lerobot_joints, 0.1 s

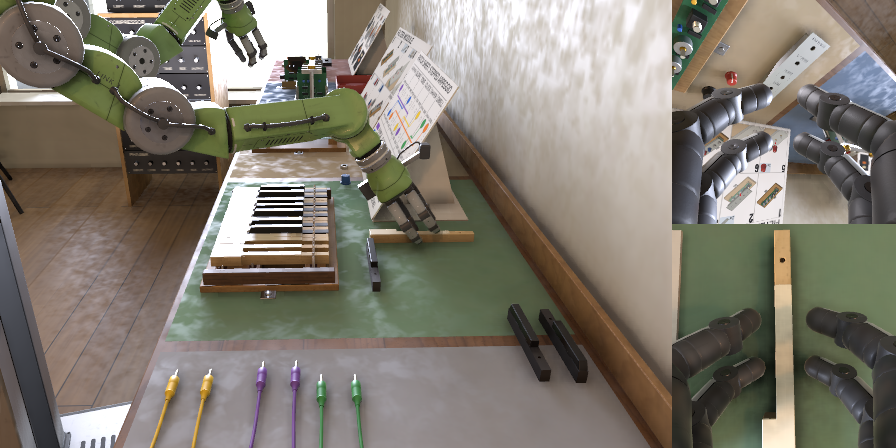R joints -10 8 30 52 145 69 -80, 676 -155 29, 55 -15 -82, -25 -97 0, 28, tips 19 -22 147, 18 22 147, -18 22 147, -18 -22 146. L joints 35 -4 49 85 128 123 32, 482 525 239, 32 42 -85, -44 86 26, 15, tips 19 16 146, 18 -16 146, -18 -16 146, -18 15 146. Torso joints 762. Base. Camera 250 -1051 486, 25 87 -42, 96 -28 0
{"right_j1.pos": -9.8, "right_j2.pos": 8.1, "right_j3.pos": 30.4, "right_j4.pos": 51.6, "right_j5.pos": 144.7, "right_j6.pos": 68.9, "right_j7.pos": -79.8, "right_grip.pos": 22, "right_thumb_x.pos": 18.7, "right_thumb_y.pos": -21.8, "right_thumb_z.pos": 146.8, "right_index_x.pos": 18.4, "right_index_y.pos": 22.1, "right_index_z.pos": 146.6, "right_middle_x.pos": -18.4, "right_middle_y.pos": 22.1, "right_middle_z.pos": 146.5, "right_ring_x.pos": -18.4, "right_ring_y.pos": -21.9, "right_ring_z.pos": 146.5, "left_j1.pos": 34.6, "left_j2.pos": -4.0, "left_j3.pos": 48.6, "left_j4.pos": 85.3, "left_j5.pos": 127.6, "left_j6.pos": 123.2, "left_j7.pos": 31.8, "left_grip.pos": 12, "left_thumb_x.pos": 18.6, "left_thumb_y.pos": 15.7, "left_thumb_z.pos": 146.3, "left_index_x.pos": 18.4, "left_index_y.pos": -15.7, "left_index_z.pos": 146.1, "left_middle_x.pos": -18.4, "left_middle_y.pos": -15.6, "left_middle_z.pos": 146.5, "left_ring_x.pos": -18.4, "left_ring_y.pos": 14.9, "left_ring_z.pos": 146.2, "t1.pos": 761.8, "forward.pos": 0.0, "left.pos": 0.0, "turn_left.pos": 0.0}

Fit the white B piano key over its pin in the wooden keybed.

{"right_j1.pos": -9.8, "right_j2.pos": 8.1, "right_j3.pos": 30.4, "right_j4.pos": 51.5, "right_j5.pos": 144.7, "right_j6.pos": 68.9, "right_j7.pos": -79.8, "right_grip.pos": 14, "right_thumb_x.pos": 18.8, "right_thumb_y.pos": -15.8, "right_thumb_z.pos": 146.8, "right_index_x.pos": 18.4, "right_index_y.pos": 17.1, "right_index_z.pos": 146.6, "right_middle_x.pos": -18.4, "right_middle_y.pos": 17.1, "right_middle_z.pos": 146.5, "right_ring_x.pos": -18.4, "right_ring_y.pos": -16.9, "right_ring_z.pos": 146.5, "left_j1.pos": 34.6, "left_j2.pos": -3.9, "left_j3.pos": 48.6, "left_j4.pos": 85.2, "left_j5.pos": 127.6, "left_j6.pos": 123.2, "left_j7.pos": 31.8, "left_grip.pos": 12, "left_thumb_x.pos": 18.6, "left_thumb_y.pos": 15.0, "left_thumb_z.pos": 146.4, "left_index_x.pos": 18.4, "left_index_y.pos": -14.9, "left_index_z.pos": 146.0, "left_middle_x.pos": -18.4, "left_middle_y.pos": -15.0, "left_middle_z.pos": 146.6, "left_ring_x.pos": -18.4, "left_ring_y.pos": 14.6, "left_ring_z.pos": 146.3, "t1.pos": 761.8, "forward.pos": 0.0, "left.pos": 0.0, "turn_left.pos": 0.0}
